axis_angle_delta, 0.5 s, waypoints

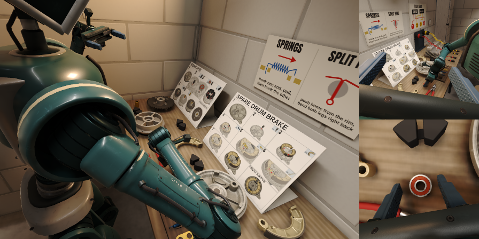R 355 -125 894, 42 0 -91, 0 -100 0, 62. L 285 268 1310, 27 -96 -7, -93 -25 -25, 110. Base. Camera 12 -511 1454, 55 64 -54, 78 -62 7

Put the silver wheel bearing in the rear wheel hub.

right position: 0.0 0.0 -1.2; rotation: 0.72 -0.61 0.34 0.1; gripper: 2.9
left position: 0.0 0.0 0.0
base: 0.0 0.0 0.0
